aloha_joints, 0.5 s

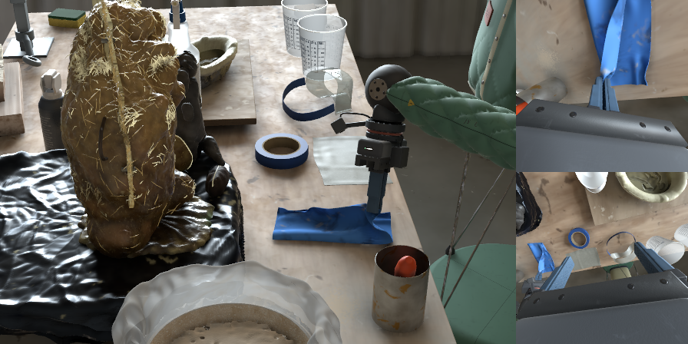R joints 113 20 -87 95 113 -98 77, 703 80 352, 0 0 -100, 0 -100 0, 110. L joints -18 86 19 138 67 -102 6, 504 527 68, 14 36 -92, -57 -73 -37, 2. Torso joints 520. Camera 760 1794 911, -3 -86 -52, -100 5 -1
[-0.311, 1.506, 0.334, 2.400, 1.172, -1.788, 0.113, 0.02, 1.978, 0.354, -1.525, 1.654, 1.966, -1.717, 1.338, 1.00, 0.520]

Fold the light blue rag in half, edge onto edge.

[-0.633, 1.905, 0.398, 2.520, 1.057, -1.794, 0.797, 0.00, 1.978, 0.353, -1.525, 1.654, 1.966, -1.716, 1.339, 1.00, 0.520]
